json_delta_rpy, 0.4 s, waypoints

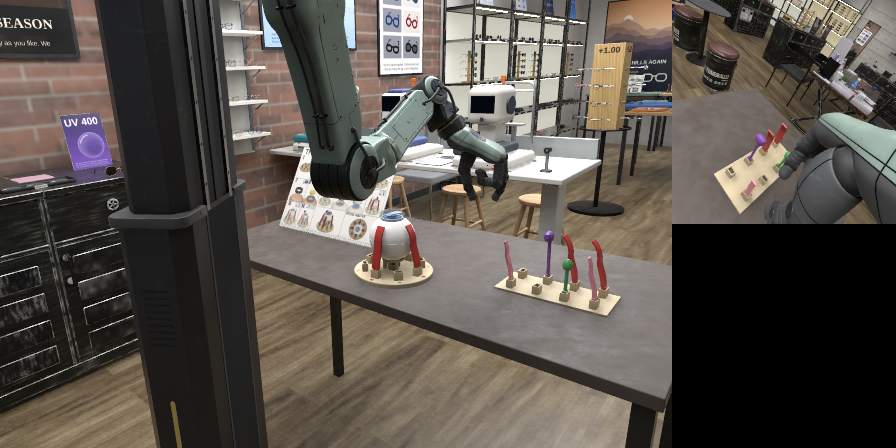R 400 422 1038, 4 11 -99, 99 -16 2, 17, tips 19 31 149, 21 82 150, 8 52 90, -13 48 79. Base. Camera 262 -729 1314, -17 94 -29, 98 17 -4

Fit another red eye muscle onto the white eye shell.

{"arm": {"position": {"x": -0.3, "y": 0.4, "z": -0.2}, "grip": 0.14, "thumb": {"thumb_x": -0.2, "thumb_y": -0.2, "thumb_z": 0.0}, "index": {"index_x": -0.1, "index_y": -0.3, "index_z": 0.0}, "middle": {"middle_x": 0.0, "middle_y": 0.2, "middle_z": -0.4}, "ring": {"ring_x": 0.0, "ring_y": 0.0, "ring_z": 0.1}}, "base": {"forward": 61.9, "left": -1.1, "turn_left": -2.1}}
